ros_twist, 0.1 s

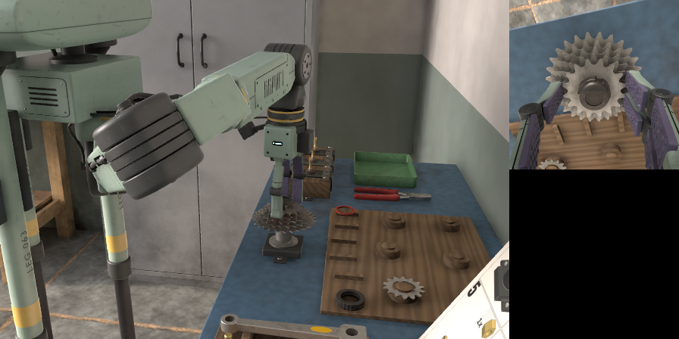R 502 96 89, 0 0 -100, 5 100 0, 66. Base. Camera 733 -738 459, -31 89 -34, 95 32 0

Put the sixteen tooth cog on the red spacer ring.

twist: {linear: {x: 0.000, y: 0.000, z: -0.004}, angular: {x: 0.00, y: 0.00, z: 0.00}}
gripper: {position: 0.081}
cmd_vel: {linear: {x: 0.000, y: 0.000}, angular: {z: 0.00}}
